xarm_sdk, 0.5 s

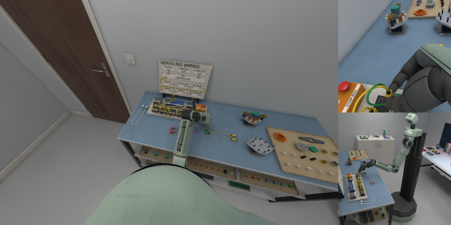R 616 -339 92, 64 -18 -74, -38 -92 -11, 0, tips 17 44 149, 23 72 151, 8 54 76, -14 51 68. Base. Head -8 50. Camera 107 -11 777, 64 -9 -76, -13 -99 0
arm.set_servo_cartesian([616.3, -338.6, 91.9, -171.3, -41.2, -28.4])
arm.set_gripper_position(0)
arm.move_thumb(16.8, 43.5, 148.8)
arm.move_index(22.5, 71.8, 150.7)
arm.move_middle(8.5, 53.6, 76.3)
arm.move_ring(-13.8, 51.3, 67.8)
base.move(0.0, 0.0, 0.0)
head.move(-7.6, 49.8)

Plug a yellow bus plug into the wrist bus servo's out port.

arm.set_servo_cartesian([634.6, -348.2, 87.6, -159.3, -39.2, -40.3])
arm.move_thumb(21.6, 65.2, 141.3)
arm.move_index(25.2, 49.8, 142.6)
arm.move_middle(8.5, 53.6, 76.2)
arm.move_ring(-13.8, 51.4, 67.7)
head.move(-7.5, 49.8)
